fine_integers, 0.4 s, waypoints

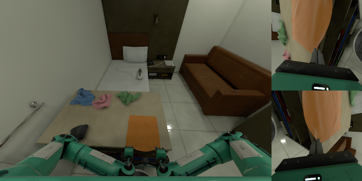R 322 -142 818, 71 -2 -70, 70 -3 71, 2. L 329 38 817, 71 -2 -71, -71 3 -71, 2. Base. Head 0 42. Camera 137 0 1520, 74 0 -67, 0 -100 0
32246,-14221,81769,17914,17154,7223,203,32903,3844,81727,-17270,17971,-7335,189,0,0,0,15,7340

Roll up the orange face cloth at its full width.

32179,-14258,81727,18113,17359,6973,0,32880,3870,81832,-17445,18150,-7138,30,-1,3,2,32,7338
